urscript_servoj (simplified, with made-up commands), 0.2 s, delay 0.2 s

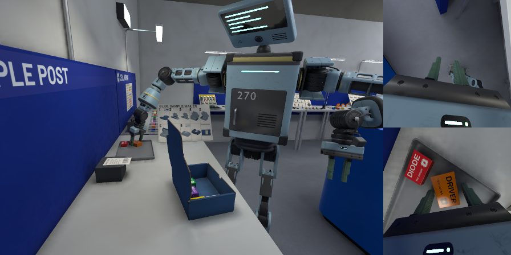R joints 54 96 -108 78 90 -28 86, 123 -759 25, -1 -25 -97, -99 11 -2, 68. L joints 82 75 -103 133 52 -66 67, 328 323 139, 27 -1 -96, -1 -100 0, 30. Torso joints 518. Base. Camera 1091 87 460, -89 -39 -25, -41 91 3
right: servoj([0.9393, 1.6778, -1.8831, 1.3667, 1.5717, -0.4859, 1.5049])
right: rq_move(98)
left: servoj([1.4229, 1.3140, -1.7971, 2.3217, 0.9119, -1.1453, 1.1658])
left: rq_move(185)
set_torso([0.518])
set_base([0.000, 0.000, 0.0000])

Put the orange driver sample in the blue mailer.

right: rq_move(117)
set_base([0.000, 0.000, 0.0002])
